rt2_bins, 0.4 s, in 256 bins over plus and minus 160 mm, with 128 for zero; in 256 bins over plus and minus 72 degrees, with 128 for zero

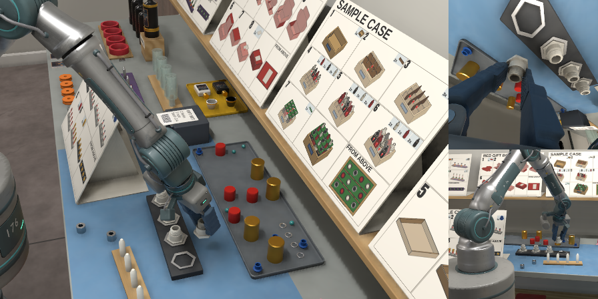R 640 -62 84, 26 29 -92, -74 68 1, 29. Base. Camera 713 -993 881, -2 84 -54, 100 4 2

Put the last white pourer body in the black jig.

0 98 94 116 129 128 145 255 128 128 128
